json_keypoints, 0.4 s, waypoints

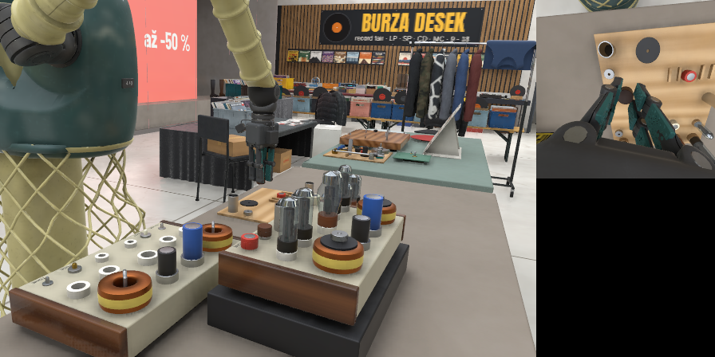R 624 -12 122, 0 0 -100, 50 86 0, 21. Base. Camera 941 -1129 409, -25 94 -25, 96 27 4
{"arm": {"points": [623.8, -12.1, 241.7, 613.7, -29.6, 121.7, 634.6, 6.2, 121.8]}, "base": [0.0, 0.0, 0.000]}

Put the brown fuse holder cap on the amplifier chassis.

{"arm": {"points": [585.7, -158.1, 253.4, 578.4, -164.9, 133.4, 591.9, -150.2, 133.4]}, "base": [0.1, 0.0, 0.000]}
